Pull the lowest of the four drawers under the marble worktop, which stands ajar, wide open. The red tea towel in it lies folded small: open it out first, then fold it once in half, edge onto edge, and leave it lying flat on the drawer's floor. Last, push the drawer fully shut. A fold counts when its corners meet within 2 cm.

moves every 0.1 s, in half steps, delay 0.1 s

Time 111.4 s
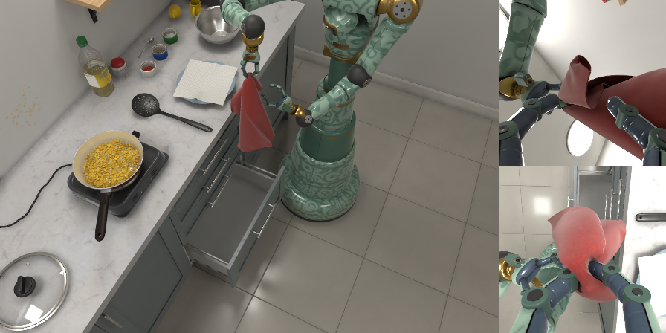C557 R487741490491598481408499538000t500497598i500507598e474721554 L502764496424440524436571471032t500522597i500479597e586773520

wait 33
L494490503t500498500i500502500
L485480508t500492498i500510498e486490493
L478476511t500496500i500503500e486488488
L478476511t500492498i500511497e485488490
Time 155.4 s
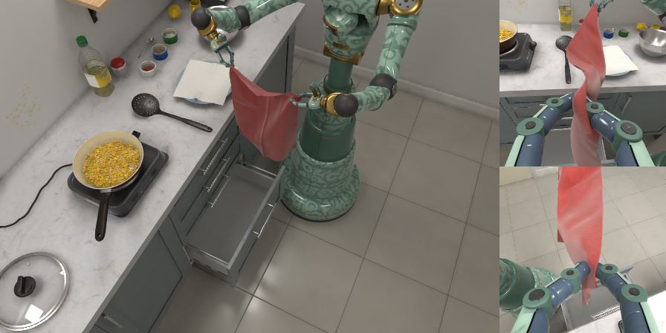C557 R472739505554566447430499428000t500500597i500507599e478745572 L522738461425538555559500580000t500499596i500492599e594747481

R500488504e492484494 L513504498500506500500
L506500501
R504498502
hold
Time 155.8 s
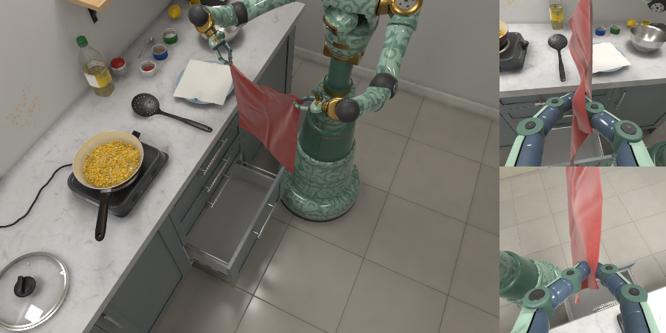C557 R471738505554567449431500427000t500500597i500507599e477743572 L523738461427538557562500579000t500499596i500492599e594746481

hold
hold
hold
hold
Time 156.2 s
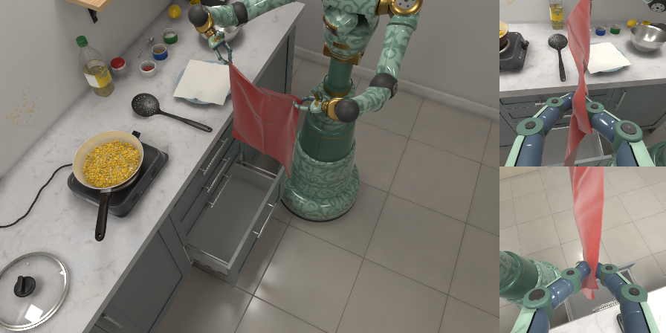C557 R471738505554567449431500427000t500500597i500507599e477743572 L523738461427538557561500579000t500499596i500492599e594746480

hold
hold
hold
hold
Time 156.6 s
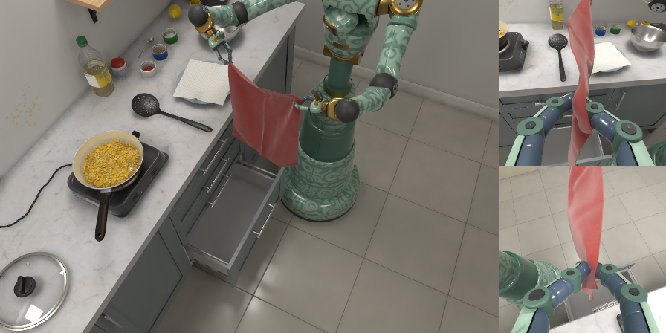C557 R471738505554567449431500427000t500500597i500507599e477743572 L523738461427538557561500579000t500499596i500492599e594746480

hold
hold
hold
hold
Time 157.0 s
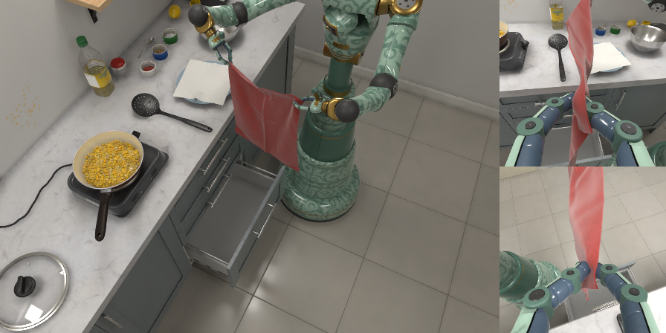C557 R471738505554567449431500427000t500500597i500507599e477743572 L523738461427538557561500579000t500499596i500492599e594746480

hold
hold
hold
hold
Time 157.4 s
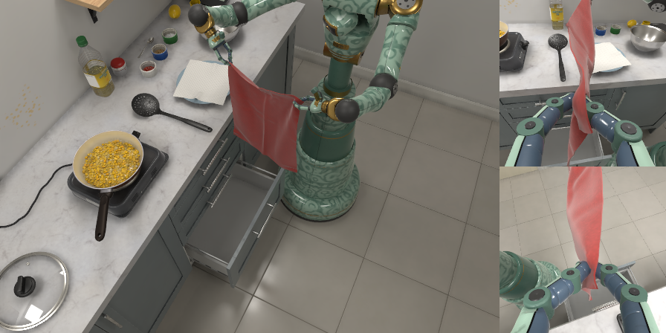C557 R471738505554567449431500427000t500500597i500507599e477743572 L523738461427538557561500579000t500499596i500492599e594746480

hold
hold
hold
hold
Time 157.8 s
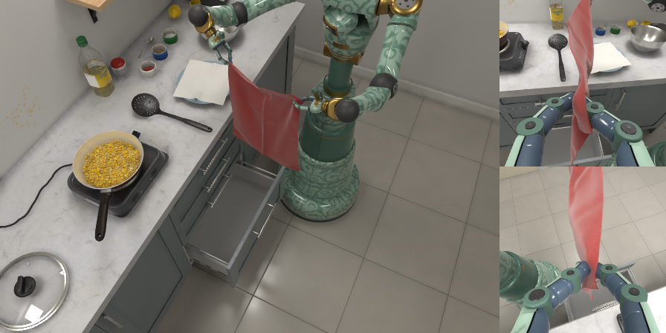C557 R471738505554567449431500427000t500500597i500507599e477743572 L523738461427538557561500579000t500499596i500492599e594746480

hold
hold
hold
hold
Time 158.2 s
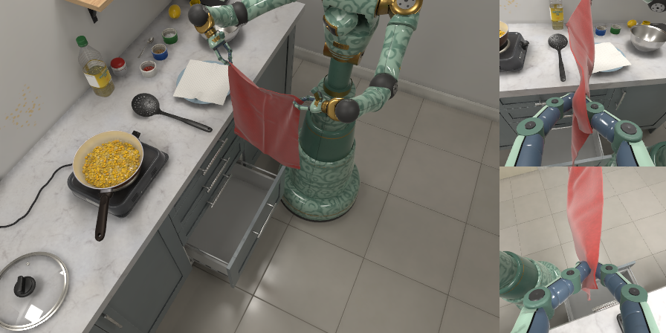C557 R471738505554567449431500427000t500500597i500507599e477743572 L523738461427538557561500579000t500499596i500492599e594746480

hold
hold
hold
hold
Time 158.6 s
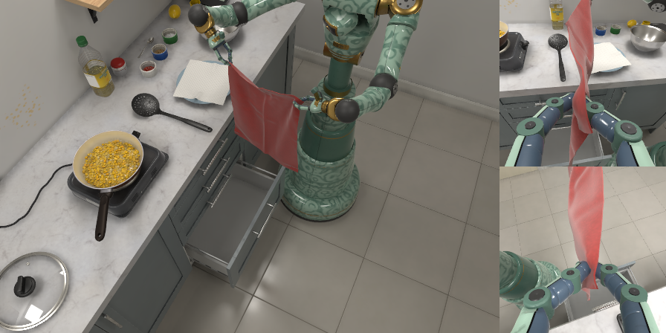C557 R471738505554567449431500427000t500500597i500507599e477743572 L523738461427538557561500579000t500499596i500492599e594746480

hold
hold
hold
hold
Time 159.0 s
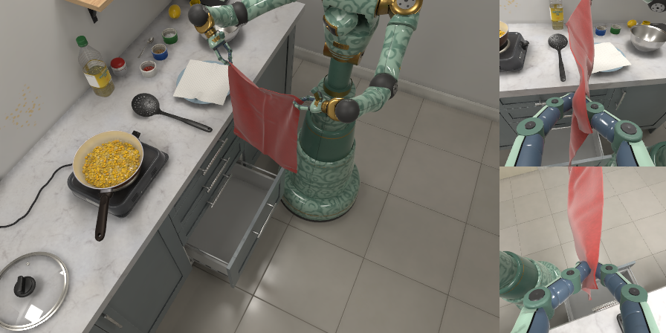C557 R471738505554567449431500427000t500500597i500507599e477743572 L523738461427538557561500579000t500499596i500492599e594746480

hold
hold
hold
hold
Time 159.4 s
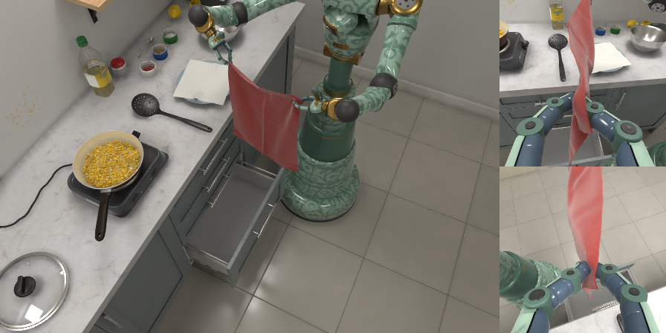C557 R471738505554567449431500427000t500500597i500507599e477743572 L523738461427538557561500579000t500499596i500492599e594746480

hold
hold
hold
hold
